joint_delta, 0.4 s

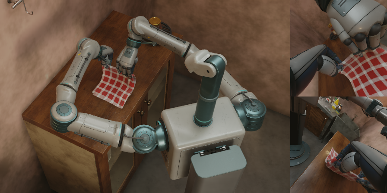R joints 85 -5 113 51 -30 -121 -35, 489 151 1005, 0 1 -100, -73 68 1, 0, tips 16 41 122, 21 57 122, 4 52 125, -13 49 120, -28 65 107. L joints 120 66 64 99 -52 -63 1, 570 235 1003, 0 0 -100, -73 68 0, 0, tips 16 -42 122, 21 -56 121, 4 -53 123, -13 -48 119, -28 -50 106. Torso joints 783. Camera -656 421 2358, 59 -18 -79, -27 -96 1

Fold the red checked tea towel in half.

R490510496482495495471500t501520491i500493498m501491496r500500500l500499500 L477464495479487540494500t502481491i499512496m500506497r500500500l500500500 T494
